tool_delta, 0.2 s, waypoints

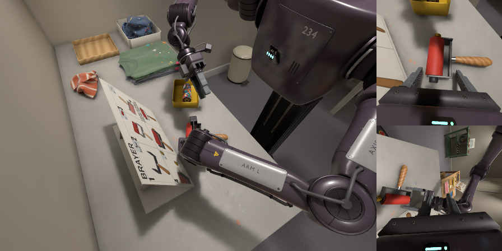R 61 423 442, 42 49 -76, 25 -87 -43, 35. L 31 634 369, 2 82 57, 100 1 -5, 84. Camera 669, 1 81 58, 100 -1 0

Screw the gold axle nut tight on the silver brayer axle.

R500500500 L503500470500500500500
